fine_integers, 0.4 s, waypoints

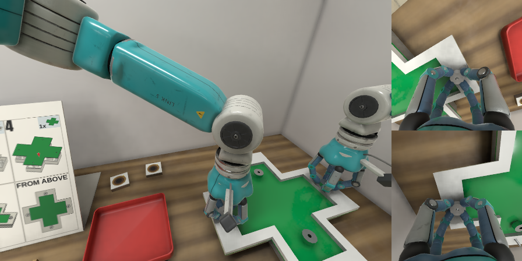R 547 -172 67, 0 1 -100, 30 95 1, 19, tips 0 -16 122, 17 0 122, 0 17 123, -16 0 122. L 378 51 68, 0 0 -100, -81 59 0, 20, tips 0 18 122, 17 0 122, 0 -15 121, -17 0 121. Base. Head 22 31. Camera 160 33 398, 79 31 -52, 37 -93 0
54671,-17158,6738,-4793,-31034,-86,1926,0,-1615,12228,1723,0,12216,0,1651,12256,-1560,0,12178,37793,5130,6842,14213,-27994,28,2016,0,1827,12211,1705,0,12180,0,-1530,12074,-1652,0,12114,0,0,0,3756,5480

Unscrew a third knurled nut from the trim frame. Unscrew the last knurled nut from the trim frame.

54667,-17198,6774,8935,-30126,-9,426,0,-836,11836,442,0,11603,0,378,11626,-481,0,11670,37947,5331,6939,24874,-19264,58,540,0,1034,11805,710,100,11678,0,-729,11674,-757,100,11620,30,0,0,3756,5480
